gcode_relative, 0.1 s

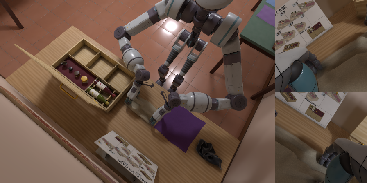R 696 -90 841, 0 0 -100, 100 -7 0, 52, tips 21 22 153, 30 94 154, 6 95 154. L 711 147 840, 2 0 -100, -100 9 -2, 75, tips 21 -10 153, 30 -106 155, 6 -106 155. Base. Camera 1156 166 2197, -36 -18 -91, -59 80 8

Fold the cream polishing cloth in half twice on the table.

T1 G91 G1 X0.2 Y1.1 Z-0.6 A-0.2 B0.2 C-1.6 S54.7
T2 G91 G1 X0.4 Y-0.2 Z0.5 A0.0 B0.0 C0.0 S80.0
T2 M100 (thumb) 0.0 1.1 0.5
T2 M100 (index) 0.0 -1.3 0.4
T2 M100 (middle) 0.0 -1.4 0.2
